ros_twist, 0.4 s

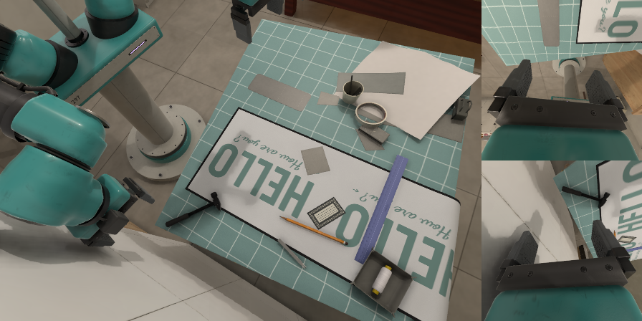R 724 -244 228, 0 0 -100, 0 100 0, 94. L 657 243 289, 0 0 -100, 0 -100 0, 94. Camera 995 -122 690, -34 21 -92, 74 66 -13

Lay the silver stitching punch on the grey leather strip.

right_twist: {linear: {x: 0.013, y: 0.021, z: -0.002}, angular: {x: 0.00, y: 0.00, z: 0.11}}
right_gripper: {position: 0.060}
left_twist: {linear: {x: 0.000, y: 0.005, z: -0.020}, angular: {x: 0.00, y: 0.00, z: 0.02}}
left_gripper: {position: 0.094}
